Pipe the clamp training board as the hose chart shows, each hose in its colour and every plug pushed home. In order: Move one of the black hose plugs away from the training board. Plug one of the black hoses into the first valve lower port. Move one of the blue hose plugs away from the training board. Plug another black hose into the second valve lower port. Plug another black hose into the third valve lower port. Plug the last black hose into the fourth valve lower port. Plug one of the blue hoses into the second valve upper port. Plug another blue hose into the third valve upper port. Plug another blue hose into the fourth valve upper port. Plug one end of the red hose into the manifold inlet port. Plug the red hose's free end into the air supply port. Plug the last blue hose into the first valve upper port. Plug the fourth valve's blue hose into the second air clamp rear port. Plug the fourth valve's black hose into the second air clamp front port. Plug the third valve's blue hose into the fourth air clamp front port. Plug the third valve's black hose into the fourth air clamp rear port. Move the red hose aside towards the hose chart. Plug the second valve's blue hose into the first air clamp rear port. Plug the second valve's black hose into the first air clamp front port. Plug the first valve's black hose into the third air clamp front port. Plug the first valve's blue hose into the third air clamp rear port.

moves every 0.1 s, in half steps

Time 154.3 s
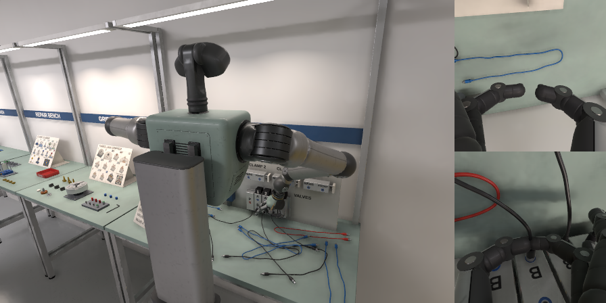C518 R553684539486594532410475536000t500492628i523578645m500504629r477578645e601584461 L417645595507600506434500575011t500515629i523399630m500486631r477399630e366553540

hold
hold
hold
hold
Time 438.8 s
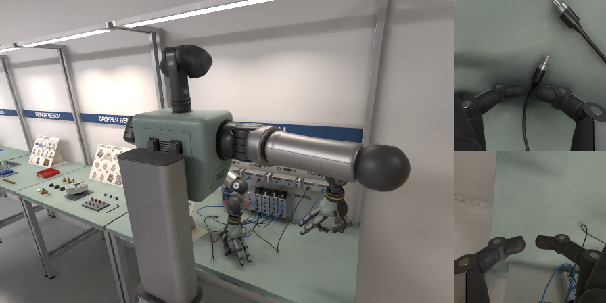C518 R588642442501600509401500516011t500485628i523603629m500514630r477603629e576548367 L496694483487597481434506575011t500515629i523402633m500487630r477405635e459595545

Lt500501500m500499500r500491492
Lr500495495
L497488502r500499499
L498472501
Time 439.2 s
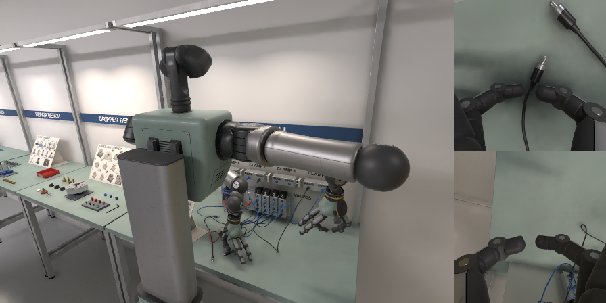C518 R588641442501600509401500516011t500485628i523603629m500514630r477603629e576548367 L496693484486597482434505575011t500515628i523397629m500486630r477397629e459595545

L501452502505498493500
L504440507513498486500e508458523
L501458506511500487500e515460515
L498484501
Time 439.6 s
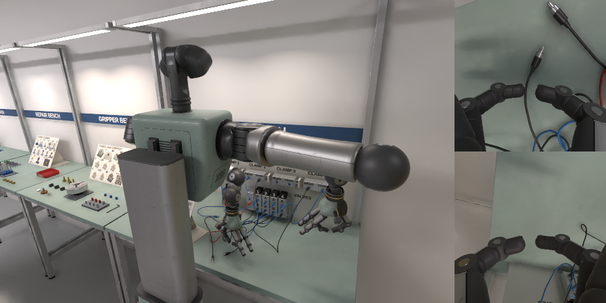C518 R588641442501600509401500516011t500485628i523603629m500514630r477603629e576548367 L497683485494599488434506575011t500515628i523397629m500486630r477397629e460588549

hold
hold
R493502504500496500500 L495496512
R486506508503490501500 L491494525501500502500
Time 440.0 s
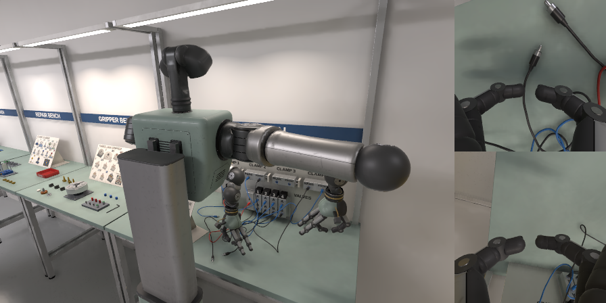C518 R588642442501600509401500513011t500485628i523603629m500514630r477603629e576548368 L496683486494599488434505575011t500515628i523397629m500486630r477397629e460587549

R479510512503484501500 L489490543499502503500
R474514515503480501500 L485486556
R466520521505474502500 L482482574497502502500
R460526527506468503500 L479478590497502504500
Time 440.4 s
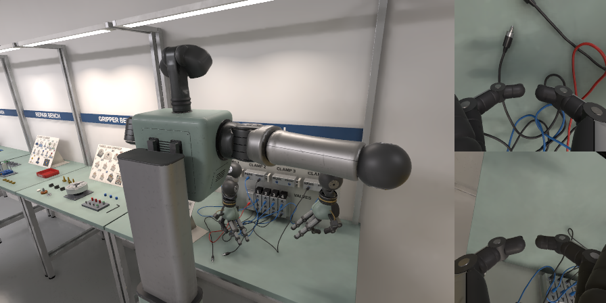C518 R582646447498599512400498496011t500485628i523603629m500514630r477603629e578548370 L493679501492599486435505576011t500515628i523397629m500486630r477397629e453583557

R458526528506466503500 L474476597499502503500
R458526528506464503500 L468478595499502503500
R457526526505464504500 L462478592
R455526527505466504500 L456478590
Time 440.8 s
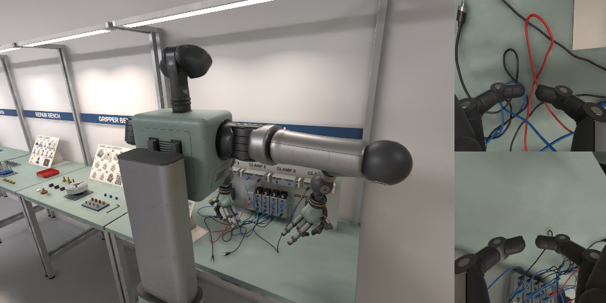C518 R573653453491599514405496469011t500485628i523603629m500514630r477603629e583549376 L486674522491599486436505577011t500515628i523397629m500486630r477397629e439575566

R453526526505466504500 L450478587e434460530
R452524524505466504500 L446478585503498501500
R450524525504464503500 L442478585
R449524524504464503500 L441480583502498499500
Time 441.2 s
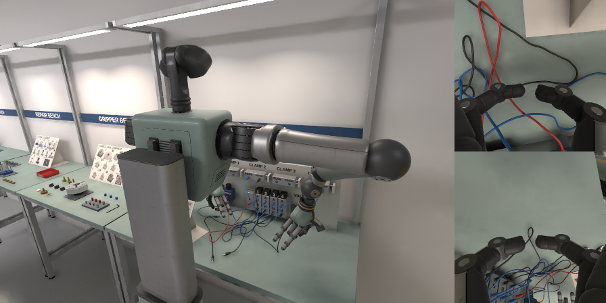C518 R562659459485598514417495444011t500485628i523603629m500514630r477603629e590552385 L475670541491599487435504576011t500515628i523397629m500486630r477397629e423567572

R446524523504464503500 L437480581503498498500
R445522521501466502500 L436480579503498498500
R442522523501466502500 L435480577503498498500e426468502
R441522521503466501500 L435480577505498497500e433468498
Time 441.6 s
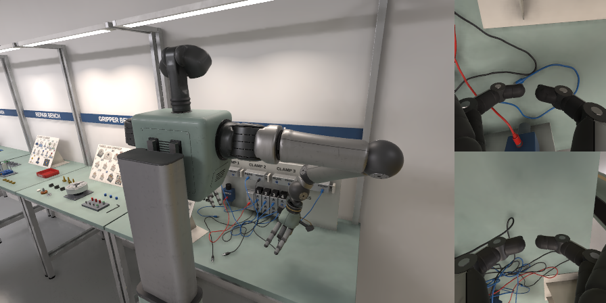C518 R552663464481598511432495427011t500485628i523603629m500514630r477603629e596557399 L463666556493599489434503575011t500515628i523397629m500486630r477397629e405560573

R443522520502464499500e524522585 L433480574505498497500
R440520520502464499500 L431478573503498498500
R439520522502466499500 L429476574505496497500
R438520520501466502500 L428476572505498497500
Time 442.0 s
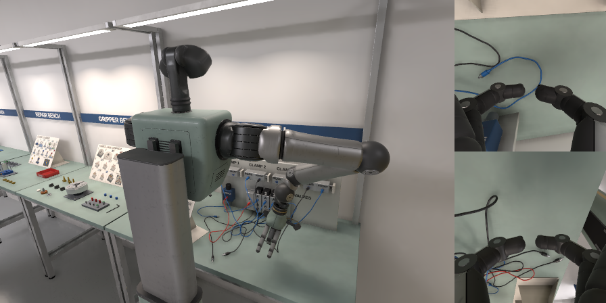C518 R537669469479598506457496410011t500485628i523603629m500514630r477603629e600562418 L447661575496600493433502574011t500515628i523397629m500486630r477397629e388555571

R438520520501464502500 L426474568507498496500
R440520520502464499500 L426470564507498496500
R438520520501466502500 L424464556508500493500
R438518520501466502500 L423462547510502492500e427480463
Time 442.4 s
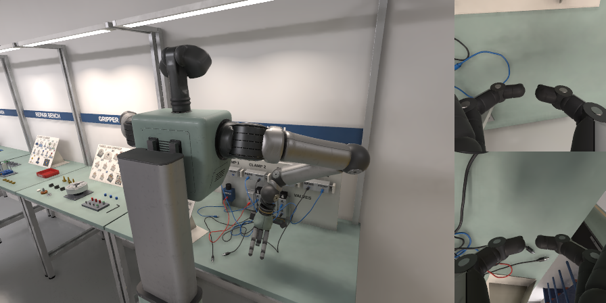C518 R524674474477597500483496402011t500485628i523603629m500514630r477603629e599570438 L430654589500600498433502574011t500515628i523397629m500486630r477397629e372551564

R438518520501466502500 L429462533511502491500e428484457
R437518523501464502500 L436462521511502491500e434488454
R438516525499466503500 L452470513508502493500
R440516524499466503500e454522594 L471480509505502497500
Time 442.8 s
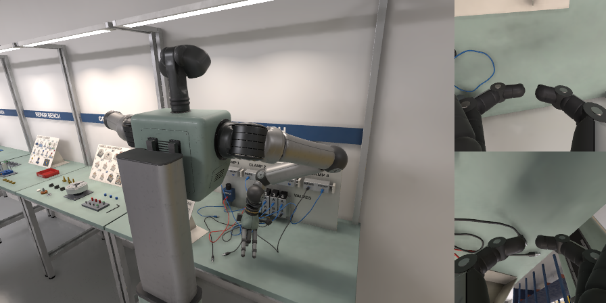C518 R510678480477597494510496401011t500485628i523603629m500514630r477603629e592578459 L418647594506600505434500575011t500515628i523397629m500486630r477397629e357548555

R440518524499466503500 L487488505
R443518525499466503500 L496494500
R447520520498470501500 L501498497500500500500
R456522515498476501500
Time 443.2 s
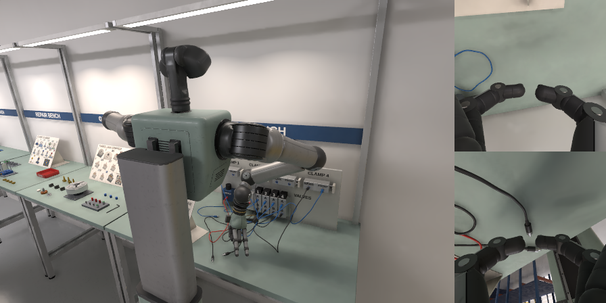C518 R498683485478597487534495406011t500485628i523603629m500514630r477603629e581583477 L417646595506600506434500575011t500515628i523397629m500486630r477397629e355548553

R473526508499484503500
R489526501
R499516498500498500500
hold
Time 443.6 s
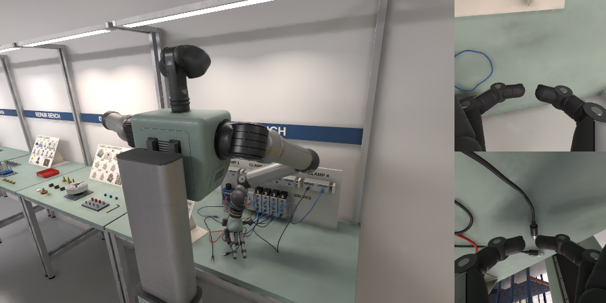C518 R495687486478596485539494408011t500485628i523603629m500514630r477603629e576586480 L417646595506600506434500575011t500515628i523397629m500486630r477397629e355548553

R502500499
hold
hold
hold
L502496495
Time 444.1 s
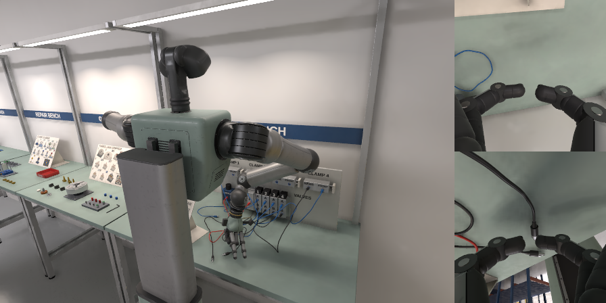C518 R495687486478596485539494408011t500485628i523603629m500514630r477603629e576586481 L417646595506600506434500575011t500515628i523397629m500486630r477397629e355548553

R504500495 L503496494
hold
hold
hold
